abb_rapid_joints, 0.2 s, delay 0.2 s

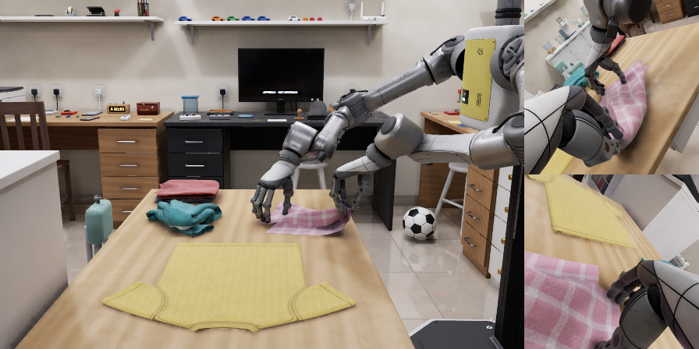R joints 61 18 -75 79 41 -47 37, 681 117 777, 2 2 -100, 70 72 3, 64, tips 12 10 134, 25 91 135, 7 91 135, -11 92 131. L joints 28 70 -62 136 19 -56 61, 496 229 834, 5 -2 -100, -91 41 -5, 0, tips 18 -45 133, 25 -58 135, 6 -59 134, -12 -54 131. Torso joints 705. Base. Camera 679 1485 1222, 3 -97 -24, -100 -3 0
T_ROB_R: MoveAbsJ [60.8,17.6,-75.3,78.9,40.7,-47.3,37.2], vmax, fine, tool0;
T_ROB_R: g_MoveTo 64.5;
T_ROB_R: Set_thumb [12.0,10.2,133.6];
T_ROB_R: Set_index [25.0,90.7,135.5];
T_ROB_R: Set_middle [6.6,91.0,135.2];
T_ROB_R: Set_ring [-11.5,91.7,131.4];
T_ROB_L: MoveAbsJ [27.8,70.0,-61.6,136.2,19.2,-55.6,60.9], vmax, fine, tool0;
T_ROB_L: g_MoveTo 0.0;
T_ROB_L: Set_thumb [17.8,-45.3,133.2];
T_ROB_L: Set_index [25.3,-58.4,135.4];
T_ROB_L: Set_middle [6.3,-58.5,133.9];
T_ROB_L: Set_ring [-11.6,-53.8,131.5];
Set_torso [704.7];
Set_base [0.0,0.0,0.0];

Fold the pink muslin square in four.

T_ROB_R: MoveAbsJ [60.2,17.8,-75.3,79.0,40.0,-46.8,37.3], vmax, fine, tool0;
T_ROB_R: g_MoveTo 50.9;
T_ROB_R: Set_thumb [13.0,22.5,133.1];
T_ROB_R: Set_index [24.0,84.7,135.5];
T_ROB_R: Set_middle [6.6,88.0,135.2];
T_ROB_R: Set_ring [-11.5,85.7,131.3];
T_ROB_L: MoveAbsJ [27.9,70.0,-61.6,136.1,19.3,-55.5,60.9], vmax, fine, tool0;
T_ROB_L: Set_thumb [17.7,-53.0,130.3];
T_ROB_L: Set_index [23.6,-51.0,132.6];
T_ROB_L: Set_middle [6.3,-58.3,133.8];
Set_base [-0.1,-0.1,0.0];
